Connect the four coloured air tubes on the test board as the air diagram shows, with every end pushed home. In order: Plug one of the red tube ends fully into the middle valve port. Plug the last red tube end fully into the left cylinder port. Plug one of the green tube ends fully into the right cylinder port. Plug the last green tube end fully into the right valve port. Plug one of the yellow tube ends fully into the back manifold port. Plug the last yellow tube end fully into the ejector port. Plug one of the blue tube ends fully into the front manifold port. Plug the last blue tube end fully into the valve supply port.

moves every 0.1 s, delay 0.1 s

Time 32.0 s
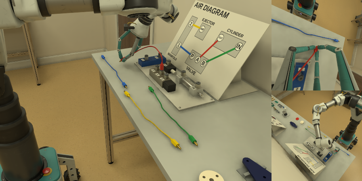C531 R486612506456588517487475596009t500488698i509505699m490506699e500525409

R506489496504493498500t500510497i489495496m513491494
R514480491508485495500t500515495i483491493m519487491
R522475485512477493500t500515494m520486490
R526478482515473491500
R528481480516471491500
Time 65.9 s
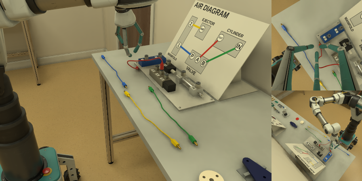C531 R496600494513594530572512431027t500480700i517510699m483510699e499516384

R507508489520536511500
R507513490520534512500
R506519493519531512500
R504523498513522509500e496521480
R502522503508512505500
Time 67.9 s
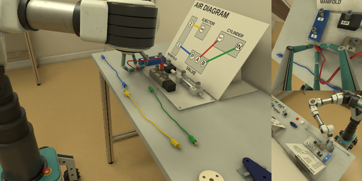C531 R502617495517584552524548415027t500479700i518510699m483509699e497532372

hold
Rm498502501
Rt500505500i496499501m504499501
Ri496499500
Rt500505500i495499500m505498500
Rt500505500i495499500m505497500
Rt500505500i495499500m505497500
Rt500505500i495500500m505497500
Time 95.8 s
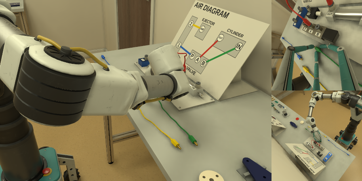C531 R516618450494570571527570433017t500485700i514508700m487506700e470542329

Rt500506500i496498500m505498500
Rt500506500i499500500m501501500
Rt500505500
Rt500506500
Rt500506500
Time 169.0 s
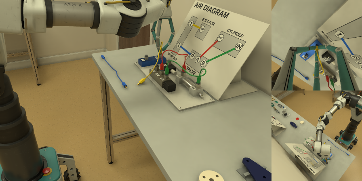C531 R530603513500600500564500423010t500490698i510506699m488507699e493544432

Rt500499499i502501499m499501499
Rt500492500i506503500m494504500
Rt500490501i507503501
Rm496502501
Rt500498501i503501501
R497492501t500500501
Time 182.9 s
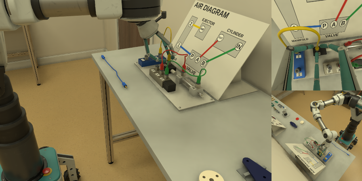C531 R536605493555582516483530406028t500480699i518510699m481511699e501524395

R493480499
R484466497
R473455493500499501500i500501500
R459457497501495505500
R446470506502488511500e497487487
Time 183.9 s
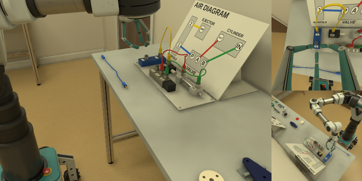C531 R504593500527590534503535406029t500479700i518511699m482510700e500520389

R433519529514473518500
R433521529516473517500
R434523531518474516500
R440525531518477514500e495554498
R449527529516482511500e494550503
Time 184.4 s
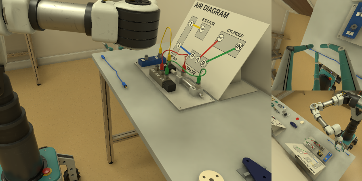C531 R472602515486581556526558423029t500479700i518511699m482510700e499541387

R462527525512487508500e494542506
R476527521
R487521515
R494513508502499501500
hold
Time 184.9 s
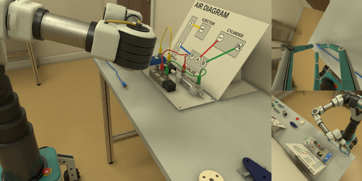C531 R461611523473574562530567433029t500479700i518511699m482510700e498553391

R498501501
hold
hold
hold
R497505505501499500500
R495511509502499501500
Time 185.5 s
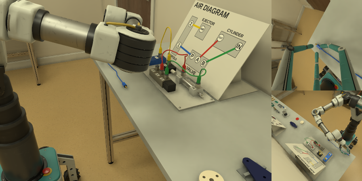C531 R461612524473573563530568433029t500479700i518511699m482510700e497553391

R494515510502498501500
R496515509502499501500
R497513505
R499510503
R499506501
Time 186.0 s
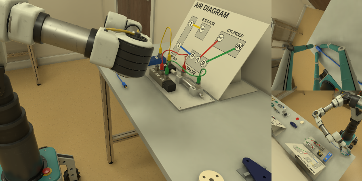C531 R460617527471571564530570436029t500479700i518511699m482510700e496558393

hold
Ri501501501
Rm500502500
Ri501502501m499503500
hold
Rt500505500i496500501m504500501
Ri496499501m504500501
Rt500505500i496499501m504499501
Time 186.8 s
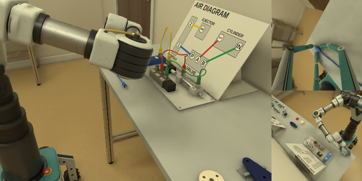C531 R460618527471571564530570436025t500481700i517508699m482508699e496559393

Rt500505500i495499500m505499500
Rt500505500i495498500m505499500
Rt500505500i499501500m501501500
Rt500505500
R499500501t500505500
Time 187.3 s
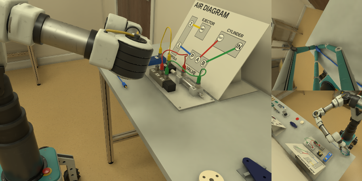C531 R460618527471571564530570436012t500491700i513506700m487506700e496559393

Rt500504498i491497497m508497497
Rt500505497i488494496m512494496
R499499500t500505497
R499496500t500506498m511496497
R498493500i490498497m510498497
R498489501m510499497
R498484501i490498497m510498497
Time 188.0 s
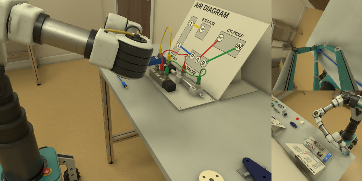C531 R460617527471571564530570436003t500496698i509503699m490503699e496558393

R498481501i488497496m511497496
R498483501t500503498i487496495m513496495
Rt500505498i485496494m514496494
Rt500505498i484495494m516495494
Rt500505498i482494493m517494493
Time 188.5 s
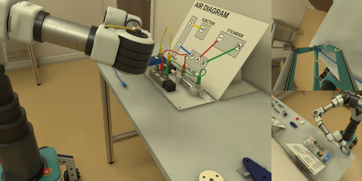C531 R460612527471571564530570436002t500497697i509503699m491503699e497556393

Ri481494493m518494493
hold
Rm519495493
R503494500497500498500i481495492
R510484498490499494500t500504499i480495492
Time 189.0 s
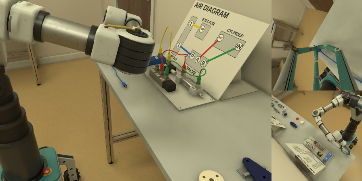C531 R460612527471571564530570436002t500497697i509503699m491503699e497556393

R519478497482499490500
R527477496476499487500
R532480494472500486500i480496492m520495492e505441545
R534482493470500485500
R534482493470500484500m520496492
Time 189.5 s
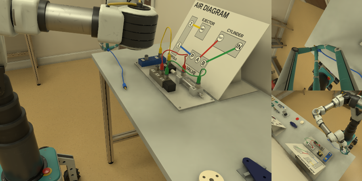C531 R468606524480587545539550422002t500497697i509503699m491503699e500540404

R533482495470499484500t500507497i484492493m516493493
R533482496469499484500
R533484497469499484500
R533486497469499484500
R533488496470499484500
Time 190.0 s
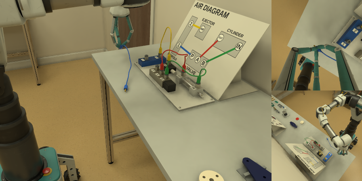C531 R486600518502600501546500411001t500498696i509503699m491504699e494518433

R533489495470499484500
R533490495469499484500t500506498
R534491495469499484500
R534492497469499484500
R532496496473499486500
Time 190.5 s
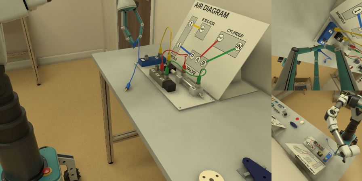C531 R500596514521591463543458420002t500498697i509503699m491503699e482515453

R527503493478499488500
R520511491485499492500
R511516491491500495500
R505515494
hold
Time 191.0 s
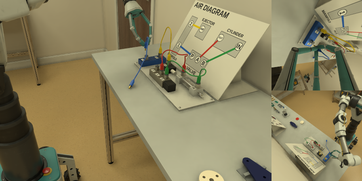C531 R512596509532573439535431437002t500498697i509503699m491503699e470522468

R499504498500499499500
hold
hold
hold
hold
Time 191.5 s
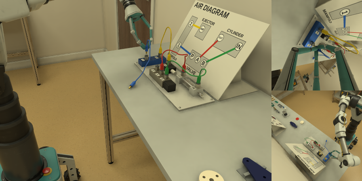C531 R512599509534571439535430438002t500498697i509503699m491503699e470523468

R498502499498500498500
R498505499495500496500
R497508499495500496500
R497508499
R498508499
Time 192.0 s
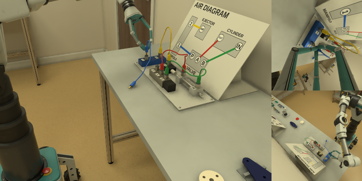C531 R512600508535568436533427440002t500498697i509503699m491503699e468525471

R499507498
hold
hold
R499502500
hold
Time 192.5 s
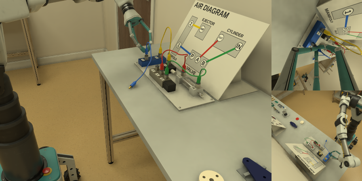C531 R512603508536567435532426441001t500498696i509503699m491504699e467527471

hold
hold
hold
hold
hold
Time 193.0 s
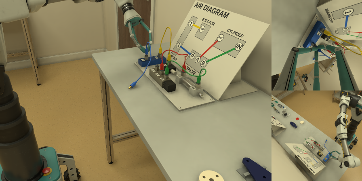C531 R512603508536567435532426441001t500499696i509503699m491504699e467528471

R499500499t500502499i486494494m513494495
R499499499502500501500t500493501i496500498m504499498
R500498497508500505500t500483503i506506500m494505500
R501496495516500509500t500482503i509507501m491507501
R503493492522500513500i510507502m490507502
R503491492525500514500i505503501m495503501
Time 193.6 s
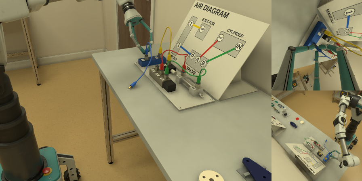C531 R512603508532575442536434434025t500481699i516509699m484509699e476522462

R503491491526501515500
R502492492526501515500t500499500
R503492491526501515500
R504493491526500515500
R504494491526500515500
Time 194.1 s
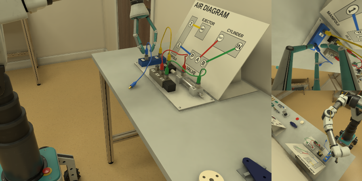C531 R513603507517594470545466418031t500478699i519511700m481511700e490517441

R504495492524500514500
R503497495517500510500
R501498498510500506500
hold
R498499501
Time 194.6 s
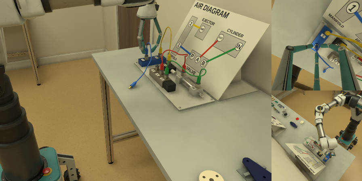C531 R513602506500600499548499412031t500478699i519511700m481511700e498521419

hold
hold
Rt500505500i495497500m505497500
hold
Rt500505500i495497500m505497500
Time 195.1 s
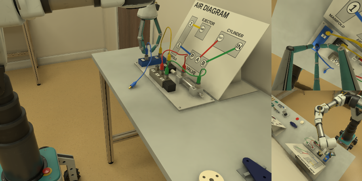C531 R513602506499600500548500412022t500482699i515509700m485509700e498522418

Rt500505500i495497500m505497500
Rt500505500i495497500m505497500
Rt500505500i495497500m505497500
Rt500505500i495497499m501500499
Rt500505500i499500499m500500499
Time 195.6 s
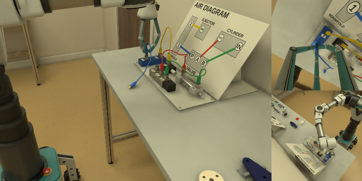C531 R513602506499600500548500412011t500489700i510506700m489506700e498522418

R498501501t500507497i489494495m512494495
R498504501t500520491i471483486m530483486
R498507501t500532483i457474473m544474474
R498510501t500534482i454473470m546473471
R498512501i454473470
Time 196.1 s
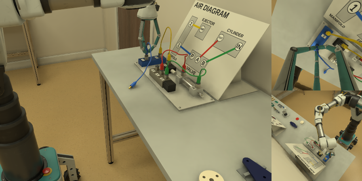C531 R513603506500600500548500412006t500493698i509506699m491506699e498522418

R499514501t500532484
R499514501499500500500i455473471m545473472
R499511501
hold
hold
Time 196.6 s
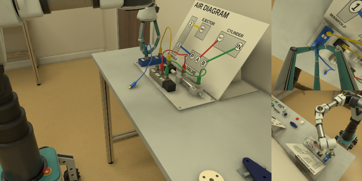C531 R513604506500600500548500412006t500493697i508506699m491506699e498523419

R499504501
R499498501
R498497501
hold
hold
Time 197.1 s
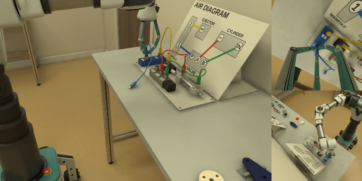C531 R513604506500600499548499412006t500493697i508506699m491506699e498523420

hold
Rt500517493i475485489m524486489
Rt500499500i500500501m500500501
Ri501500500m499500500
Rt500499500i501500500m499500500
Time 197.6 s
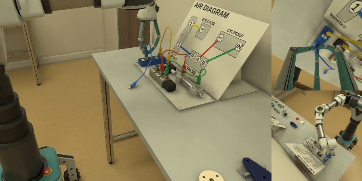C531 R513604506500600499548499412009t500491698i510507700m490507700e498522419

Rt500499500i501500499m499500499
Rt500498500i501501499m499501499
R499499500t500491500i507504499m493503499
Rt500491501i507503500m494503500
Rt500493501
Rt500497501
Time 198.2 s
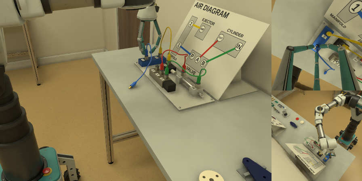C531 R513604506500600499548500412027t500481699i518511699m482511699e498522419

R497492500
R495479499
R492463499
R489448499
R482451490497502503500e498475495
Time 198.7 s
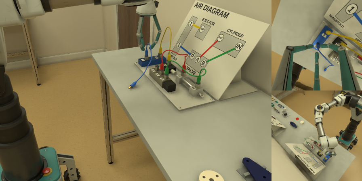C531 R512597506500600499548500412028t500480699i518511699m482511699e498520419

R472467474493504506500e500482488
R466490458489507510500
R467507447487508512500
R474517441485509513500
R486523437484509513500
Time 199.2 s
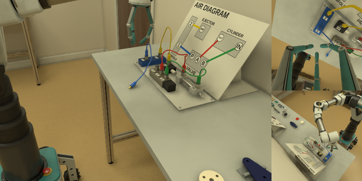C531 R499589489487598487541493409028t500480699i518511699m482511699e499515410

R498526436483509513500
R509530436483508513500
R513533443485507511500
R511536455488505508500
R505535469492503505500
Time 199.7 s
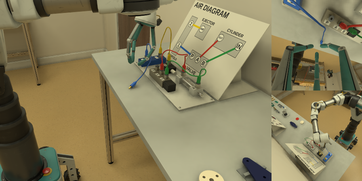C531 R500600465470591471533481408028t500480699i518511699m482511699e500522401

R499532482
R497523491e500510497
R497513497
hold
hold
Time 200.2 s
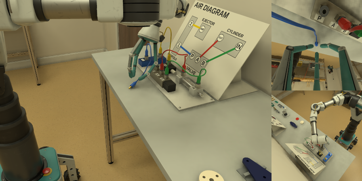C531 R500610459467588466533477408028t500480699i518511699m482511699e501528399

hold
hold
R497505499499501500500
R495512498499501501500
R494516498
R495516499499500501500
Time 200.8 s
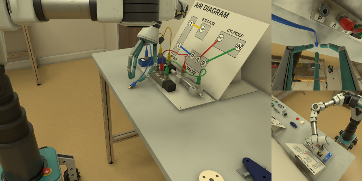C531 R499613458466588466532477408028t500480699i518511699m482511699e501530399

R497513500
R498510500
R499506500
hold
hold
